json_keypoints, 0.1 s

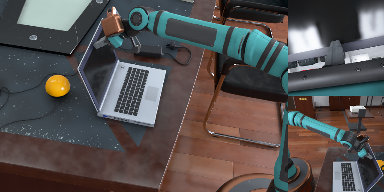R 850 344 230, 55 50 -67, -67 74 0, 0. Camera -35 870 1065, 51 -45 -73, -60 -80 8
{"arm": {"points": [783.9, 284.9, 310.3, 856.5, 337.0, 229.6, 843.1, 351.9, 229.6]}}

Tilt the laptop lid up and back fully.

{"arm": {"points": [808.9, 307.9, 295.6, 881.9, 360.6, 215.6, 868.4, 375.4, 215.6]}}
